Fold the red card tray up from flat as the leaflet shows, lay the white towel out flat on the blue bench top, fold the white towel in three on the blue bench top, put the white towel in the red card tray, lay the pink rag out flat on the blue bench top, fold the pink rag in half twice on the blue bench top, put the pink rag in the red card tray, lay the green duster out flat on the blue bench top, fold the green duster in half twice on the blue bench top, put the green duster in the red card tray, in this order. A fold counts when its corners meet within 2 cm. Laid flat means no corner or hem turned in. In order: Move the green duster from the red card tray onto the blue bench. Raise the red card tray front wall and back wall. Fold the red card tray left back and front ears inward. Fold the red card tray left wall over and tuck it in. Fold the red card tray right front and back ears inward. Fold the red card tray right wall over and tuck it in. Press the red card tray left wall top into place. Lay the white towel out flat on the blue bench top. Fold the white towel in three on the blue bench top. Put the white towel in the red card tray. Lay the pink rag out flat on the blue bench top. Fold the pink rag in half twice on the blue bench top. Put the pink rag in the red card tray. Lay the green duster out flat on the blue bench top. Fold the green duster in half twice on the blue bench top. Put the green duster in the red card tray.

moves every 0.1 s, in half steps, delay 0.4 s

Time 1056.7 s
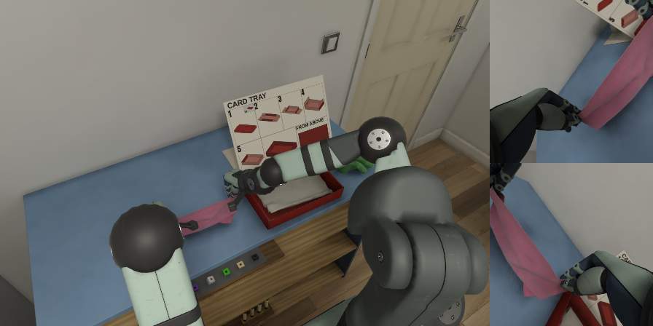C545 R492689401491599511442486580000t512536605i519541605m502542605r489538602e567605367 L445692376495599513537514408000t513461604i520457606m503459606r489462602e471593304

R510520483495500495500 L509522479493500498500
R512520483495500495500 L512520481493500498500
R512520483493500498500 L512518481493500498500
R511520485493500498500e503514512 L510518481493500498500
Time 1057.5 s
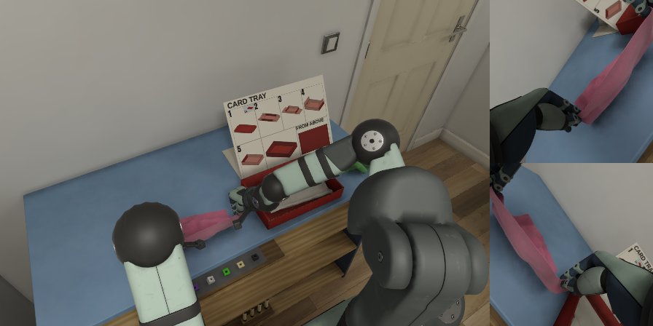C545 R496699393496600505442494581000t512536605i519541605m502542605r489538602e565607368 L450702367498600505537506407000t513461604i521457606m503459606r489462602e471595307

R500506502490500494500 L497506503489500497500
R496504509490500492500 L494504510488500495500
R490504517489500490500 L490504517486500493500
R487502524487500491500 L486502520484500494500
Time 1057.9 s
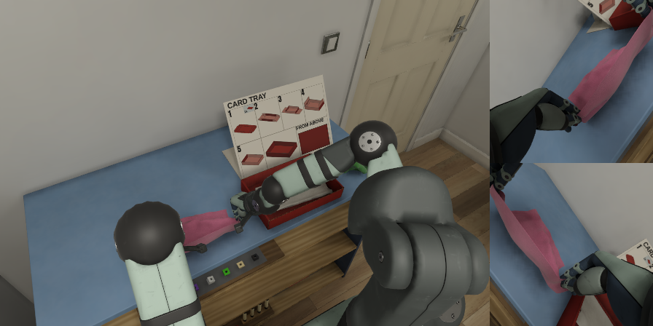C545 R497702391500600499441501581000t512536604i519541605m502542605r489538602e564609369 L451706365501600499537499407000t513461604i521457606m503459606r489462602e471597308

R486502526487500491500 L485502522486500495500
R486504526487500491500 L485502524486500495500
R485504529489500490500 L485504522486500495500
R485506529490500492500 L485506522488500495500
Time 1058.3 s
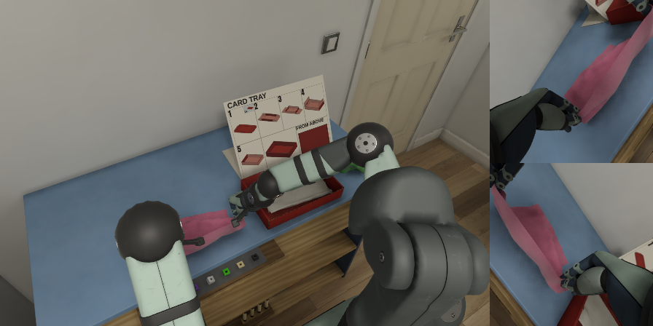C545 R496704393506599491441511580000t512537604i519542605m502542605r489538602e562611370 L450707368505599489536488408000t513461604i521457606m503459606r489462602e469599310

R485508531490500492500 L485508524489500497500
R487512530490500494500 L485508524489500497500
R489514530492500494500 L485510522491500496500
R488514528494500493500 L485512522493500498500
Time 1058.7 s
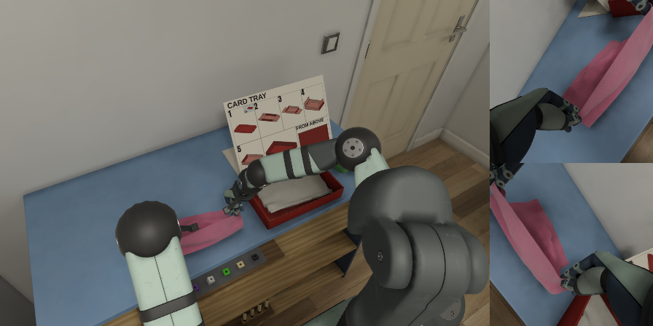C545 R493705399513597482443523579000t512537604i519542605m502542605r489538602e556615370 L447708373509597478536477410000t513460604i521456606m503459606r489462602e467604314

R489512523495500495500 L486512520493500498500
R495508514 L492508510i495516493
hold
hold
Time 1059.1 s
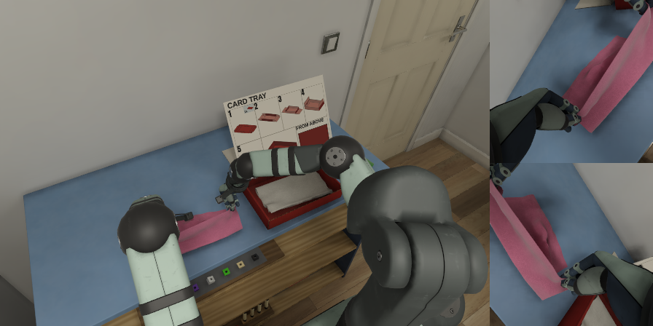C545 R490708406518595475444531577000t512537604i519542606m502542605r489538602e549622370 L444710378512595471535469412000t513460604i521456606m503459606r489462602e465611318

R504496499 L501496498
hold
hold
hold
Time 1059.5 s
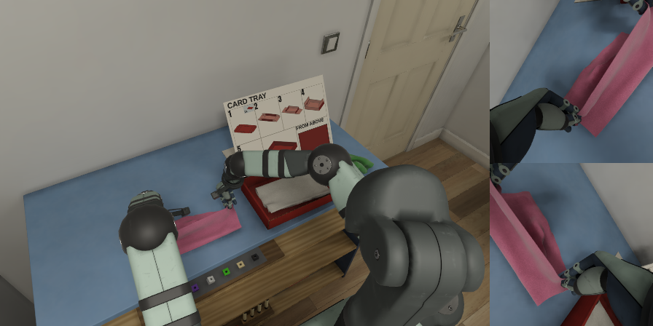C545 R488710408520594472445534576000t512537604i519542606m502542605r489538602e547624369 L442712381513594469534466413000t513460604i521456606m503459606r489462602e464614319

hold
hold
R505478495502498501500 L501480496502500501500
R506458490505496505500 L500460494507500502500
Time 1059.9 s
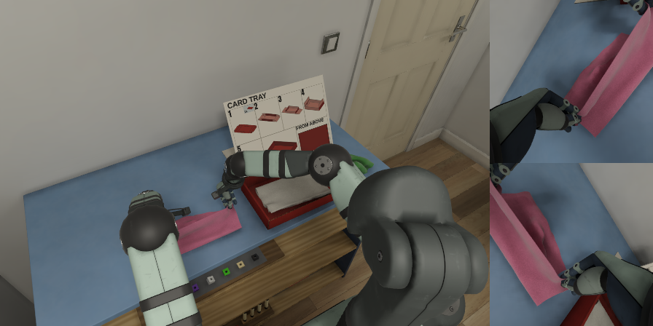C545 R488710408520594473445534576000t512537604i519542606m502542605r489538602e547624369 L442712381513594469534466412000t513460604i521456606m503459606r489462602e464614319

R508452490508496506500 L500450494509500504500
R506452492510498506500 L502448493509500504500
R507450494508498506500 L500446494509500504500
R509448494507496504500 L500448494509500504500
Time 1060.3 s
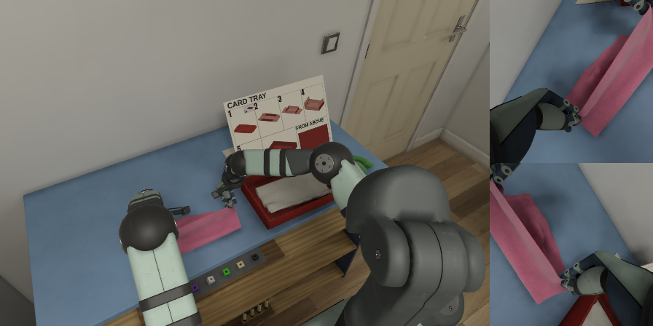C545 R488706408519595474443532576000t512537604i519542606m502542605r489538602e549621369 L442708381512595471535468412000t513460604i521456606m503459606r489462602e465611318

R510444489507498504500 L504444491509500504500
R511440487508500506500e529470493 L505440488509500504500
R511440485508500506500 L505440486509500504500
R511440485508500506500 L506442484509500504500
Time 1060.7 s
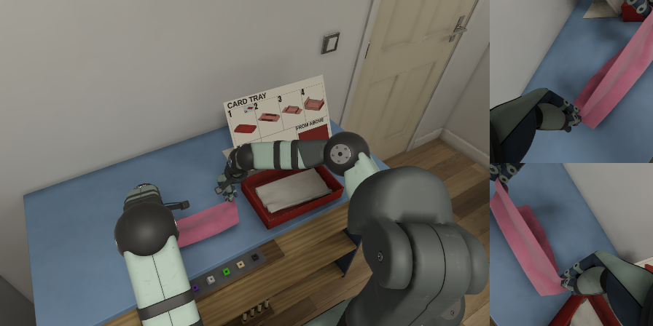C545 R489696406515597480440525576000t512537604i519542606m502542605r489538602e554613367 L442697380510597477535475410000t513460604i521456606m503459606r489462602e467603313

R510442483508500506500 L508444482507498504500
R509446479507500504500 L509446477507498504500
R513452476505500503500 L510448475507500502500
R514454474505500503500 L512452472
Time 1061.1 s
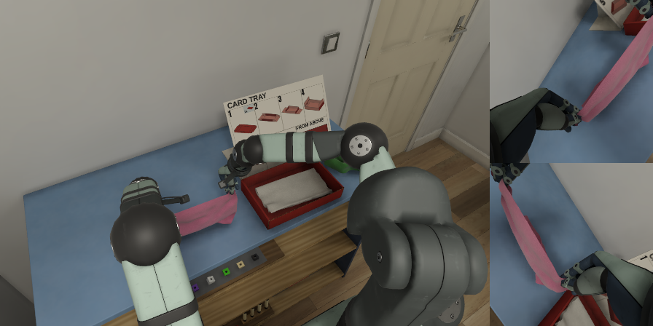C545 R491684403511598486439518578000t512537604i519542606m502542605r489538602e561605365 L444685378507598484536482408000t513461604i521456606m503459606r489462602e470595305

R517456469 L516456467504500501500
R519458468502500501500 L520458466
R520464466502500501500 L520462464502500501500
R520470464502500501500 L517466463502500501500
